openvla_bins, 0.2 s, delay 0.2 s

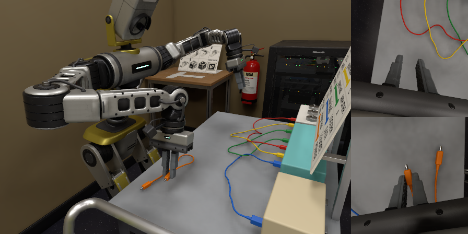R -17 154 669, -6 98 20, -89 -14 42, 11. L 287 -136 1046, 28 94 22, -51 33 -80, 25. Base. Camera 1292, -3 -93 -37

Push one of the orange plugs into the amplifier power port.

139 124 132 127 107 118 0 128 128 128 128 128 128 58 128 128 128
